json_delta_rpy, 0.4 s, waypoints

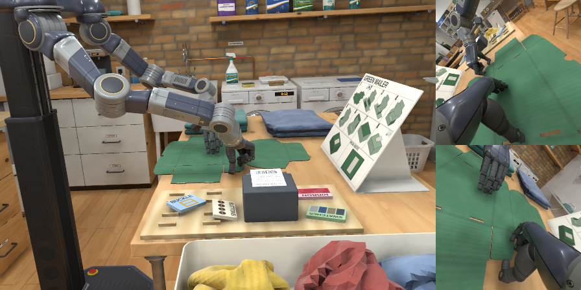R 615 -169 858, 3 6 -100, 37 93 6, 27, tips 15 17 107, 16 74 108, 6 43 74, -10 40 66, -21 39 60. L 506 56 874, 1 -3 -100, -18 98 -4, 96, tips 15 14 122, 21 -106 124, 4 -106 125, -13 -107 122, -28 -104 102. Base. Camera 627 -1327 1283, -6 96 -28, 100 5 -5

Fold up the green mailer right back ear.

{"right": {"position": {"x": 0.7, "y": 4.4, "z": -1.8}, "rotation": {"roll": 0.4, "pitch": 0.1, "yaw": 0.0}, "grip": 0.11, "thumb": {"thumb_x": 5.2, "thumb_y": 6.2, "thumb_z": -3.0}, "index": {"index_x": 0.4, "index_y": -0.3, "index_z": -0.8}, "middle": {"middle_x": 0.0, "middle_y": 0.0, "middle_z": 0.1}, "ring": {"ring_x": 0.0, "ring_y": 0.0, "ring_z": 0.2}, "little": {"little_x": 0.2, "little_y": 0.1, "little_z": 0.3}}, "left": {"position": {"x": -1.0, "y": -0.3, "z": -14.3}, "rotation": {"roll": 0.4, "pitch": 0.6, "yaw": 0.1}, "thumb": {"thumb_x": -0.3, "thumb_y": -6.9, "thumb_z": 1.8}, "middle": {"middle_x": -3.5, "middle_y": -5.1, "middle_z": 0.8}}}
